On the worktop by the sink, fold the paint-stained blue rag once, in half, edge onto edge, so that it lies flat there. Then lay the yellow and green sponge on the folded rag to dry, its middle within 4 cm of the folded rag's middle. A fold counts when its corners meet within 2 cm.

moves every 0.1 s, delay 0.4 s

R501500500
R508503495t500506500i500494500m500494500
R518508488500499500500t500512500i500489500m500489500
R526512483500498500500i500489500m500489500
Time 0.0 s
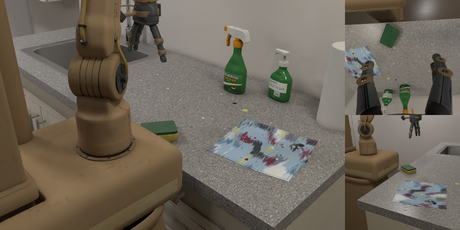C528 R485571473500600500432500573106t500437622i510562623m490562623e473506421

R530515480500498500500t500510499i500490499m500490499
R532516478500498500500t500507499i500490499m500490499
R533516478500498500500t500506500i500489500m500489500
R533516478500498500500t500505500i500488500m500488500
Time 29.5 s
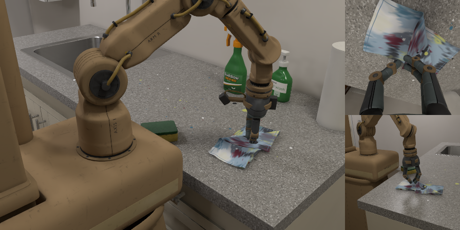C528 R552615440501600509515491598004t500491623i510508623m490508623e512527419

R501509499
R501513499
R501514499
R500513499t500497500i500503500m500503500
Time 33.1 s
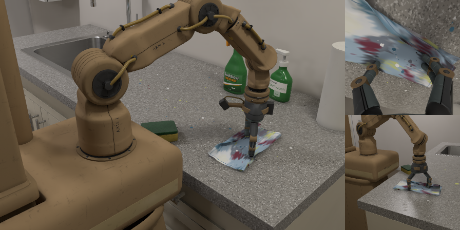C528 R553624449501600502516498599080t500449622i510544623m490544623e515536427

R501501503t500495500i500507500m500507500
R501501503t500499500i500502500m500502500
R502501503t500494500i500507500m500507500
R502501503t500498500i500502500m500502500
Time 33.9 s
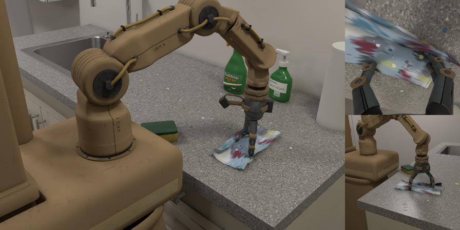C528 R553624451501600502516498599098t500442621i510554623m490554623e515538428

Rt500502502i500505499
R501501500t500504502
Ri500499500
hold
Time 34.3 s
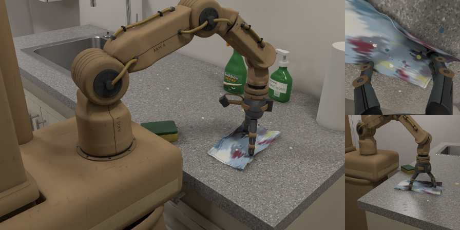C528 R554624453501600502516498599106t500437621i510559624m490559623e515539429

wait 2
R501492500
R500484500
R498483499501497500500t500499500
R495486498500493500500t500498499
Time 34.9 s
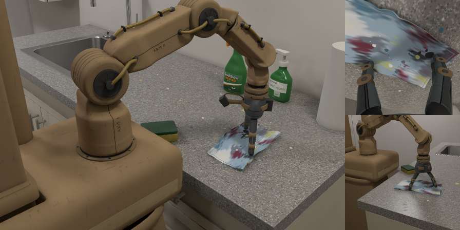C528 R554624453501600501516499599106t500436622i510563623m490563623e514539429

R492487497500488500500t500497499
R489487497500484501500
R487486497499482501500t500499499
R487486496499482500500
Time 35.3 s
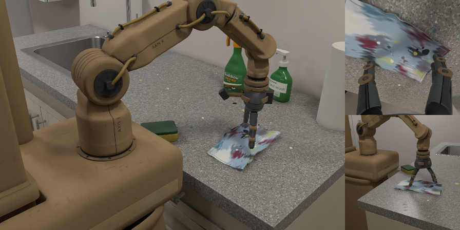C528 R553618453501600502512498599106t500438623i510563623m490563623e513535428

R487487496500483500500
R487487496500483501500
R487487496499482501500
R487487497499482500500
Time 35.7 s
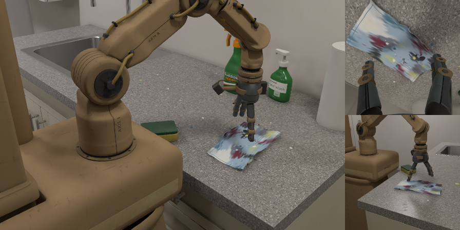C528 R548612452500600501488499599106t500437623i510563623m490563623e509529427

R487486497500482500500
R487486496500482501500
R487487496499483501500
R487487496499483500500
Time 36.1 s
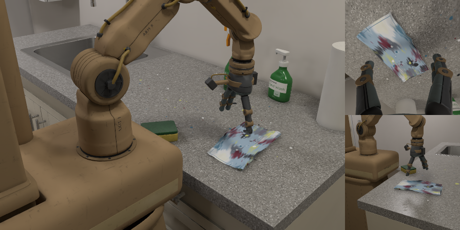C528 R542606450500600501462499593106t500437622i510563623m490563623e504522425

R488487496499483500500
R489488497499484501500
R491490498500487501500
R493493498500490500500
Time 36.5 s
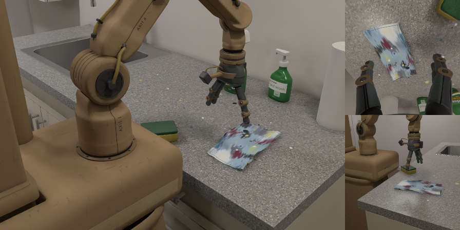C528 R536600449500600501439500579106t500436622i510563623m490563623e499516423

hold
R500499499
R501500499500500501500
hold
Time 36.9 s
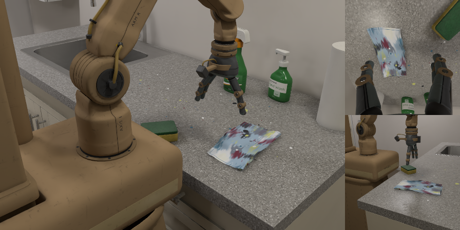C528 R531595448500600500423500564106t500436622i510563623m490563623e494512420

hold
R492504502500505500500t500503500i500497500m500497500
R481507505500510500500t500509500i500491500m500491500
R472510507500514500500t500508501i500496501m500496501
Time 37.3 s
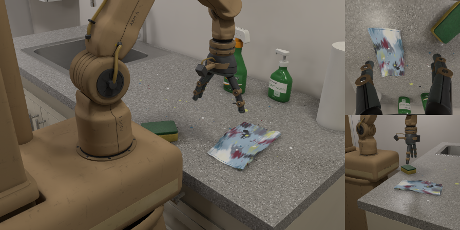C528 R530594447500600500421500562106t500436622i510563623m490563623e493511420

R466511509500517500500t500507502i500496501m500495501
R464512509500519501500t500501499i500498499m500499499
R464512509500519501500t500501499i500497499
R464513509501519501500t500501499i500498499m500498499
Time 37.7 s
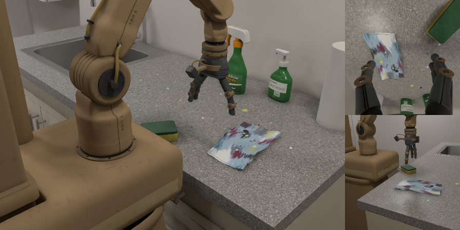C528 R524596449500600500428500569101t500442622i510557624m490557624e491511420

R464513509501519501500t500502500i500497500m500497500
R464512509500518501500t500504501i500496501
R466511509500517501500t500511502i500491502m500492502
R473510507501515501500t500499500i500499500m500500499
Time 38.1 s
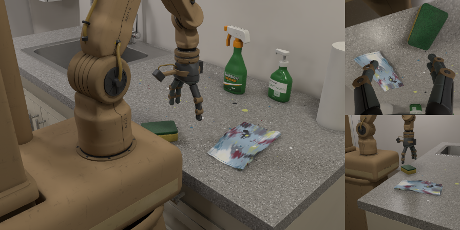C528 R508602453501600499450501587095t500445622i510554623m490555624e485509422

R481507505501511501500t500504500i500496500m500496500
R490503503t500495499i500503499m500502499
R497501501500502501500t500502500i500499500m500498500
Rt500497499i500503499m500502499
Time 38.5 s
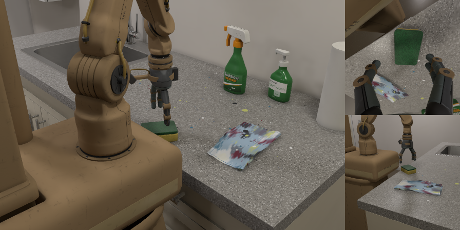C528 R493607457501600499474501597084t500452624i510549624m490550624e480509426

Rt500498499
R502502500
R504510500m500501500
R506519501i500501500
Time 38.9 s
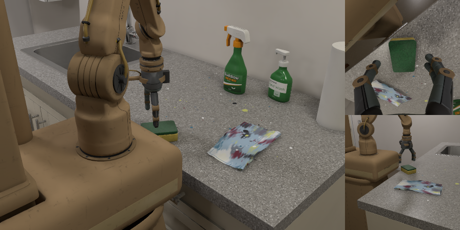C528 R489608458501600499482501598085t500450623i510549624m490550624e478510428

R507523501
R508523501
R506520501
R504515500
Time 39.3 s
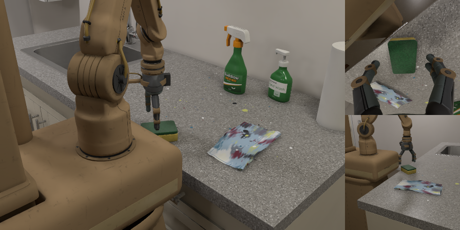C528 R489612458500600499482501598089t500448622i510551623m490552623e478510429

R503508500
hold
hold
hold
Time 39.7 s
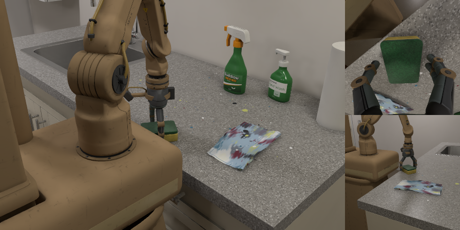C528 R492621459500600499482501598089t500448622i510552623m490552623e483516436

Rt500506500i500494500m500494500
Rt500512500i500489500m500489500
Rt500512500i500488500m500488500
Ri500488500m500488500
Rt500505500i500490500m500490500
Rt500503500i500495500m500495500
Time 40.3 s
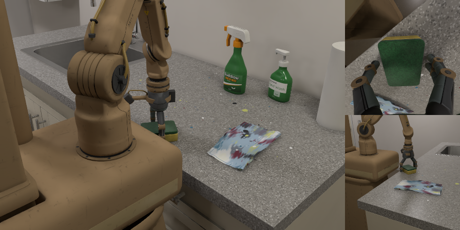C528 R492622459500600500482501598088t500449622i510551623m490551623e483518438

Rt500505500i500495500m500495500
Rt500497500i500498500m500498500
Rt500501500i500494500m500494500
Rt500506500i500491499m500491499
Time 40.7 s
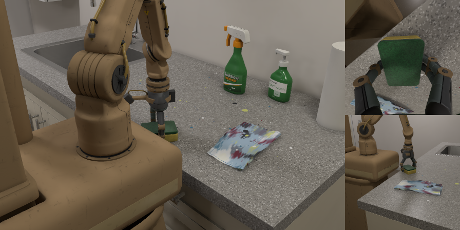C528 R492622459500600500482500598065t500460622i510539623m490539623e483518438

R501494499t500510500i500490499m500490499
R503484499t500510500i500491499m500491499
R504478499t500510499i500492499m500492499
R504478499t500509499i500492499m500492499
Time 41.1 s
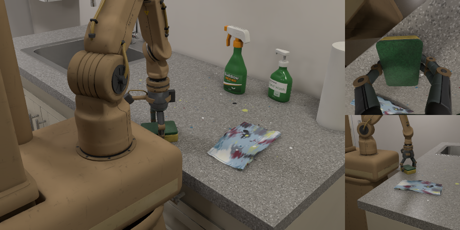C528 R492622459500600500482501598062t500459622i510535623m490535623e483518438

R503484499t500507499i500494499
Rt500505500i500495500m500495500
R502499500t500503500i500496500
Rt500502500i500497500m500497500
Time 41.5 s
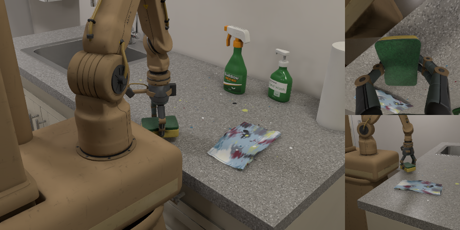C528 R493616459500600500482500598050t500464622i510529623m490529623e482514434

Rm500497500
R508499498500498500500t500502500i500498500m500498500
R522498496500495500500t500502500
R536497494500492500500
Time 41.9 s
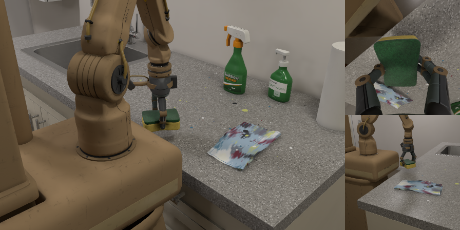C528 R493612459500600500482500598048t500465622i510527623m490527623e481512431

R546497493500489500500
R552496492500488500500t500503500
R554496491500487500500
R555496491500487499500
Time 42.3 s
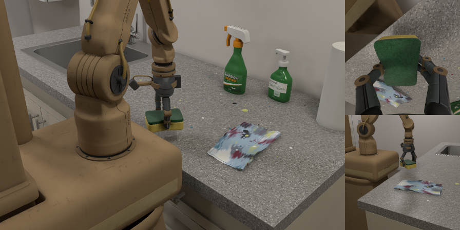C528 R498612458500600500479500598050t500463622i510528623m490528623e483512430

R555495491500487498500t500503500
R554495491500487499500
R553496491500487499500
R545504493500489498500
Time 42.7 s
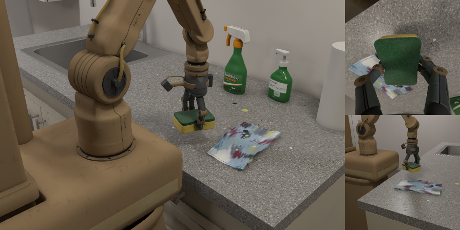C528 R518610455499600500462499592051t500462622i510528623m490528623e494515428

R531516495500493498500
R517523497499496499500
R507523499
R502520500500500499500
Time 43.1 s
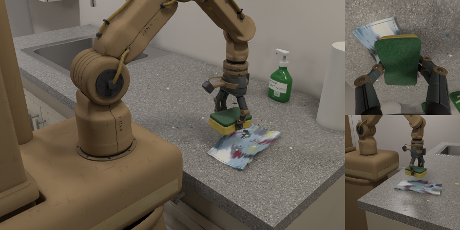C528 R541608451499600500445499583052t500462622i510528623m490528623e505523426

R500516500
R500510500
R501504500
R501501499
